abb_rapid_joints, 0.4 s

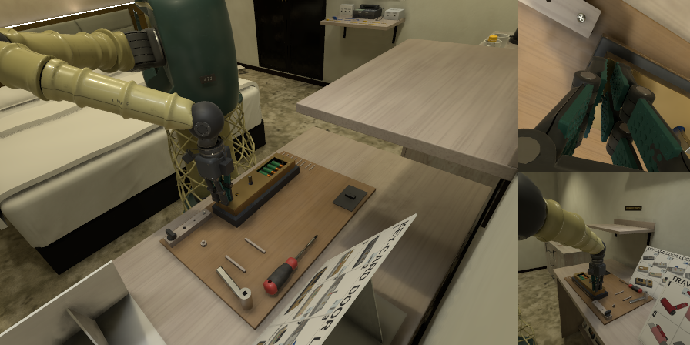R joints 112 40 57 111 -80 -67 -149, 690 -143 84, 0 0 -100, -56 83 0, 8. Torso joints 605. Base. Camera 1304 -265 620, -74 29 -61, 42 90 -9
MoveAbsJ [112.3,39.7,57.2,111.3,-80.0,-67.4,-149.0], vmax, fine, tool0;
g_MoveTo 7.7;
Set_torso [605.2];
Set_base [0.0,0.0,0.0];

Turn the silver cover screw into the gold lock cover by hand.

MoveAbsJ [113.8,38.0,55.3,111.3,-78.3,-65.8,-108.3], vmax, fine, tool0;
g_MoveTo 0.0;
Set_torso [604.4];
Set_base [0.1,0.0,0.0];
